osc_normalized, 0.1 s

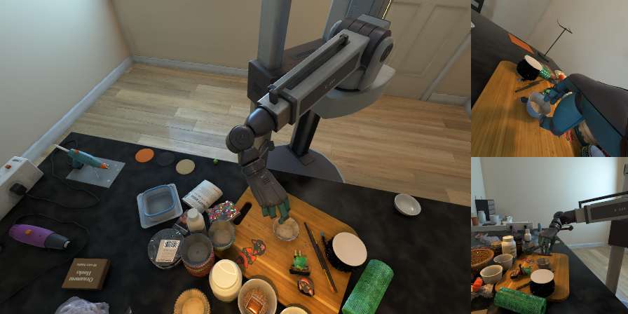R 294 -478 75, 34 1 -94, 94 1 34, 29, tips 16 27 122, 24 68 123, 6 73 123, -9 31 78, -18 32 70. Camera 478 -729 671, -54 33 -77, 52 85 0

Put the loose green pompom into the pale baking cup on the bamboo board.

[-0.108, -0.019, 0.039, 0.001, 0.037, -0.003, 0.40, 0.000, 0.000, 0.000, 0.000, 0.000, 0.000, 0.000, 0.000, 0.000, 0.000, 0.000, 0.000, 0.000, 0.000, 0.000]
